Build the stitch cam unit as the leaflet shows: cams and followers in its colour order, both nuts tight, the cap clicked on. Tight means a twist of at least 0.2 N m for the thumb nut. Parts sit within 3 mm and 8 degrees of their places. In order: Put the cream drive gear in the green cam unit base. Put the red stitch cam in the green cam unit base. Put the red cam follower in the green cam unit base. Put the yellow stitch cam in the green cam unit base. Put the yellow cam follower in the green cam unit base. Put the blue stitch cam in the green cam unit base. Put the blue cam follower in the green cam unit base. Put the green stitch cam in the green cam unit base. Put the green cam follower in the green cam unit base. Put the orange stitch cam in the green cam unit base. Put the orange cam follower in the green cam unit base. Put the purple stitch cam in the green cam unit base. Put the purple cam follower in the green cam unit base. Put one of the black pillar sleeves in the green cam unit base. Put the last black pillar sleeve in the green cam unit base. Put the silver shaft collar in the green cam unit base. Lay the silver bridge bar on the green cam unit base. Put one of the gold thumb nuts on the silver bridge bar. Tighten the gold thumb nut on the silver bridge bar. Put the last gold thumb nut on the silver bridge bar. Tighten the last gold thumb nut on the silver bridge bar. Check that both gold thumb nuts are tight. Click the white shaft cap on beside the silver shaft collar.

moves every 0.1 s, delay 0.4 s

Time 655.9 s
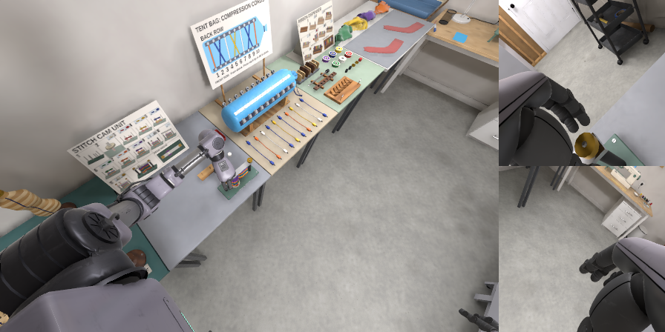C562 R630646213500600501570500571096t515488623i526605624m505606625r484606622l460602603e574612124 L473696335499600500448499585047t514484624i523424625m505422625r488458562l473461555e417639293 E545562

hold
L500499500
L500496500
L500493500500499500500
L499488500500498500500
L499485501500497500500
L499485504500494500500
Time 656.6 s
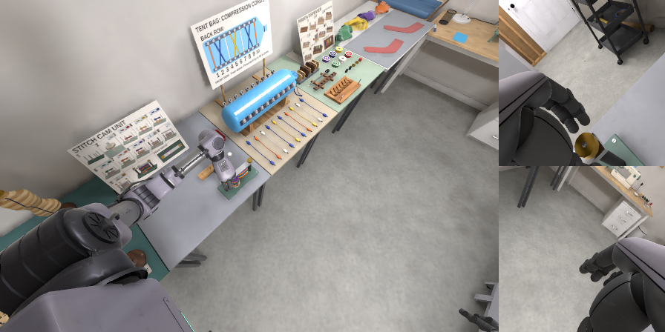C562 R630646213500600501570500571096t515488623i526605624m505606625r484606622l460602603e574612124 L473696335499600500448499585044t515483624i523424625m505424625r489460566l473463560e417639293 E545562

L500489507500491500500
L500494512500486499500
L499499516500483499500
L498501518500481500500
L499501519500481500500
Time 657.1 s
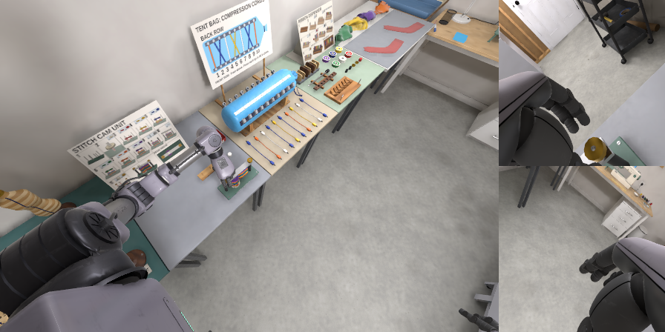C562 R630645213500600501570500571096t515488623i526605624m505606625r484606622l460602603e574612124 L472690336499600501442499582044t515482624i523424625m505424625r489460566l473463560e412636296 E545562

L500502519500481500500
L499502519500481500500
L499502519500480500500m500501500
L499501519501480499500
L499501519501481499500
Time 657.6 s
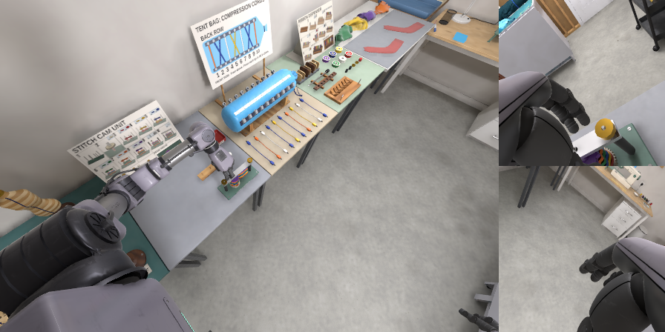C562 R630646213500600501570500571096t515488623i526605624m505606625r484606622l460602603e574612124 L472689345499600500420499560044t515482624i523424625m505424625r489460566l473463560e407631299 E545562

L499501519500481500500t500499500i500501500
L500501519500481500500t500496500i500502500m500502500l500500499
L500501519501481500500t500499500i500501500m500500501l500499500
L500503519501481500500m500499500
L500506520501480500500m500499500
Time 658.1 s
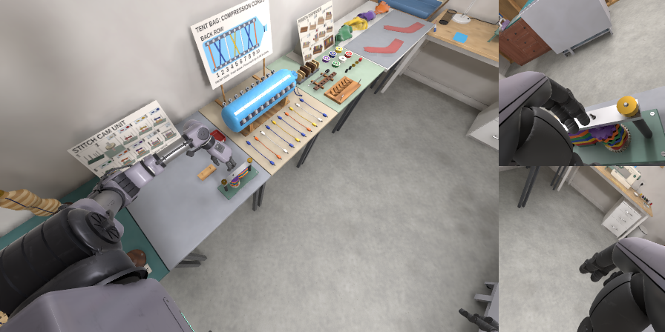C562 R630646213500600501570500571096t515488623i526605624m505606625r484606622l460602603e574612124 L471690355499600499404500529043t515482624i523424625m505425625r489460566l473463560e404629300 E545562

L502511522500481500500
L502515523500481500500m500501500l500501500
L502518523501481500500
L501519522501481500500
L502519523501481500500
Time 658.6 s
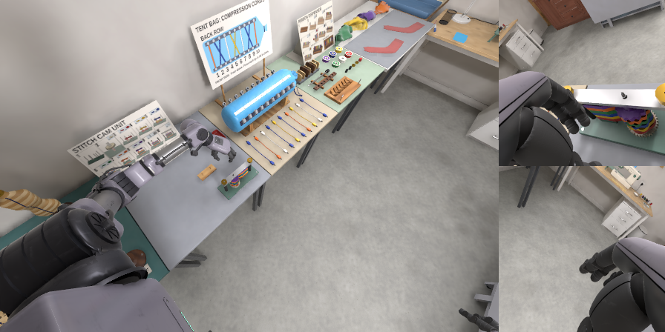C562 R630646213500600501570500571096t515488623i526605624m505606625r484606622l460602603e574612124 L471691364499600499400499499041t515481624i523425625m505424625r489460566l473462560e404629300 E545562

L502518524501480500500
L501519523501480501500
L501519521501481501500t500499500i500501500
L502519520501482501500
L502519519500484500500
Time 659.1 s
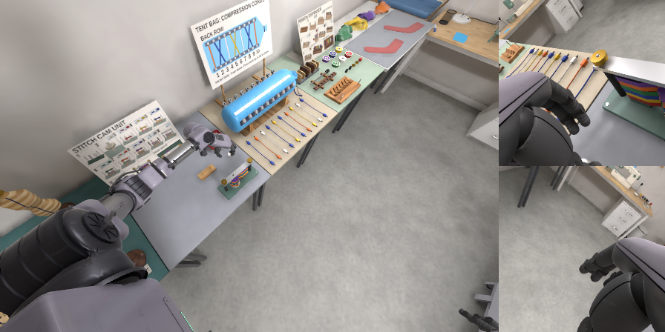C562 R630646213500600501570500571096t515488623i526605624m505606625r484606622l460602603e574612124 L472701377500600499407500462041t515481624i523425625m505425625r489460566l473463560e416635299 E545562

L503521515500488500500
L503520510501493500500
L503517505501496501500
L501512504
L501507502
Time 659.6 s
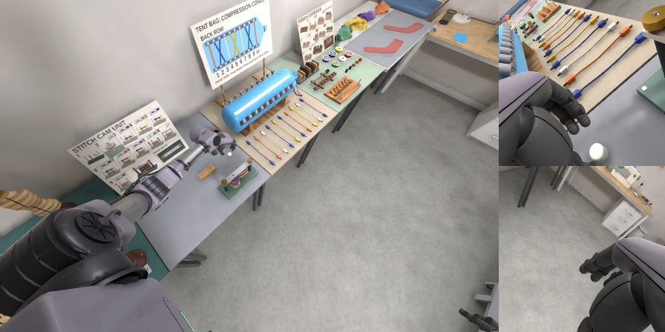C562 R630646213500600500570500571096t515488623i526605624m505606625r484606622l460602603e574612124 L472709386500600498422499437040t515481624i523426625m505425625r489460566l473463560e426637300 E545562

hold
hold
L500500500500499500500
hold
hold
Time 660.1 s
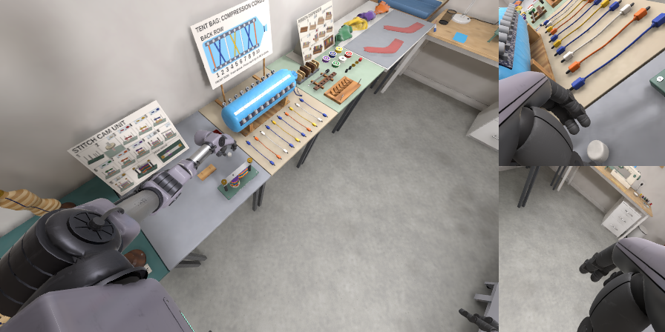C562 R630645213500600501570500571096t515488623i526605624m505606625r484606622l460602603e574612124 L473717390500600499427499432040t515480624i523426625m505425625r489460566l473463560e434637303 E545562

L500502500
L500504500
L501506500
L501508500
L500509500
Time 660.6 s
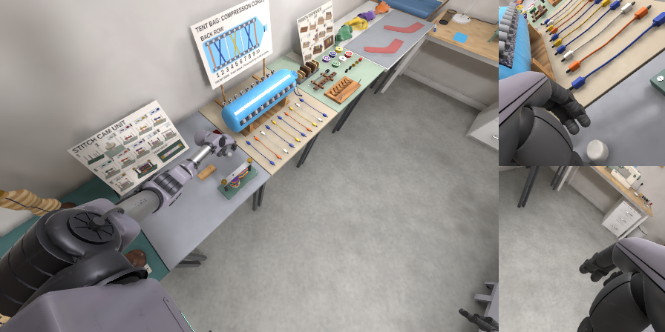C562 R630646213500600501570500571096t515488623i526605624m505606625r484606622l460602603e574612124 L473717390500600499428499431040t515480624i523426625m505425625r489460566l473463560e435637303 E545562

L500509500
L500508500
L500508500
L500506501
L500504501
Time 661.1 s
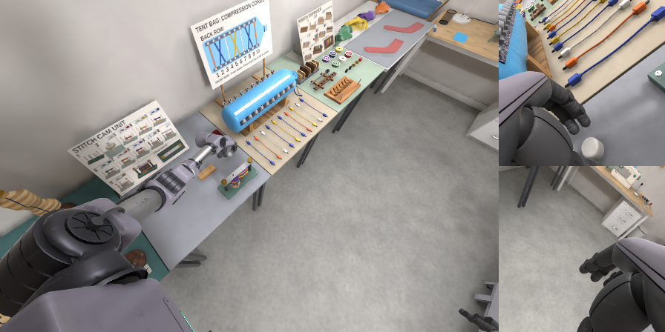C562 R630646213500600501570500571096t515488623i526605624m505606625r484606622l460602603e574612124 L473720390500600499428499431040t515480624i523426625m505425625r489460566l473463560e437636304 E545562

hold
hold
hold
Lt500499500i500501500m500502500
Lt500496500i500505500m500505500
